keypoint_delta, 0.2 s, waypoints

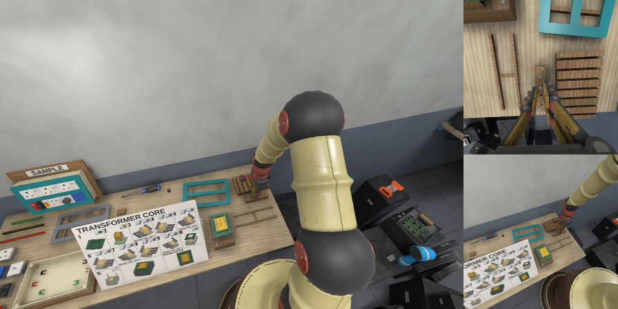R 123 864 490, -1 100 0, -25 0 97, 12. Base. Camera 1681, 0 75 66, 100 0 0

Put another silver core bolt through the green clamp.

R500500500499500505501500495 B500500500
